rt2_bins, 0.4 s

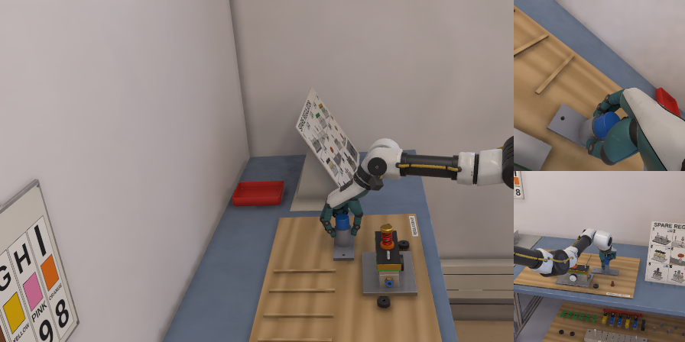R 599 -531 54, 0 0 -100, 98 -19 0, 34, tips 15 24 124, 23 73 125, 6 74 125, -10 40 60, -21 41 54. Base. Camera 737 746 776, 4 -92 -39, -99 0 -12

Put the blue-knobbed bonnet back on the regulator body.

0 127 129 189 128 128 128 204 128 130 128 128 128 128 128 127 128 128 128 127 128 128 126 128 128 128
